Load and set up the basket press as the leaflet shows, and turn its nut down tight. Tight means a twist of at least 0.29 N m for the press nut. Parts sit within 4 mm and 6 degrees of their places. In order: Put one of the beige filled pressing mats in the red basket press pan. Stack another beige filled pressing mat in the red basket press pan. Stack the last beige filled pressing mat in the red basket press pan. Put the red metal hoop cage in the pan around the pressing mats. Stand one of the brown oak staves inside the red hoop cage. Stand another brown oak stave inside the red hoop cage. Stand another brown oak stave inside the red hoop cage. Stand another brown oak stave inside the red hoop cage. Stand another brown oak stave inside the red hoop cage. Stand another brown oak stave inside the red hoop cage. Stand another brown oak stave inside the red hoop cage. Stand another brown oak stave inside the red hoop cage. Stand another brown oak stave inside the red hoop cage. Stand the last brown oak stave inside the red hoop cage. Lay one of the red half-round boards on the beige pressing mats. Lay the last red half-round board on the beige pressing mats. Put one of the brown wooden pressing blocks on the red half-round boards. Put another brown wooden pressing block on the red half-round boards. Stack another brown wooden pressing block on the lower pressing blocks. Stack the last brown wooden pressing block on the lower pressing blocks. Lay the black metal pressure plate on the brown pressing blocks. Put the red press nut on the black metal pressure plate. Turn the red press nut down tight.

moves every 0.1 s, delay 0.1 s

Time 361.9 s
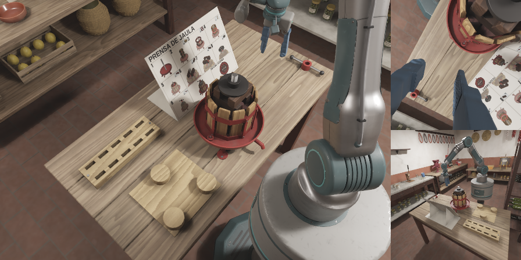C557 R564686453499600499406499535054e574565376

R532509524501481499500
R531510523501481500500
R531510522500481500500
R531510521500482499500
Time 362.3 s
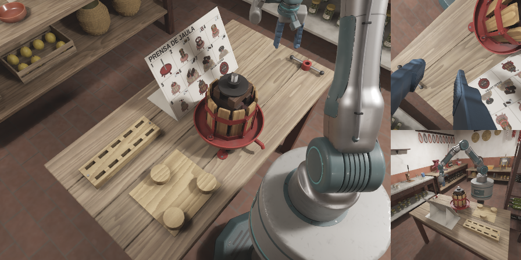C557 R578690464499600500400499508054e580572385

R531511521501482499500
R531512521501481500500
R532513521501481500500
R533514522501481500500
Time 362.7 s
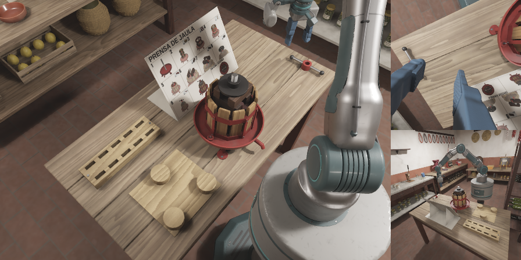C557 R591695474499600499402499480054e586580394

R532516523501481499500
R531519523501481499500
R532523523501482499500
R533526523501482500500
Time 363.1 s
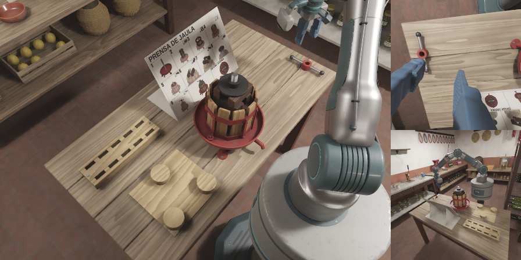C557 R604703485500600499412499453054e593591402

R532531522501482500500
R530535522501484500500
R527538519501487499500
R524540515501489499500
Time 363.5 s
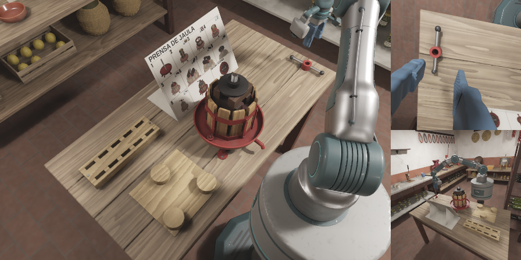C557 R618716495499600499427499431054e601609411

R518540511
R513539508
R508534505
R505529502
